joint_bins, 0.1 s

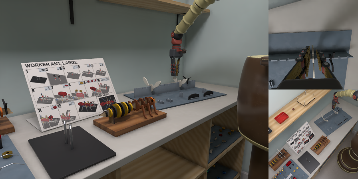R joints -2 52 26 49 0 53 -8, 795 26 129, 0 0 -100, 17 -98 0, 20. Torso joints 352. Base. Camera -431 849 338, 90 -36 -23, -37 -93 0

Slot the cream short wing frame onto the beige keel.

128 128 128 128 128 127 128 39 128 128 128 128
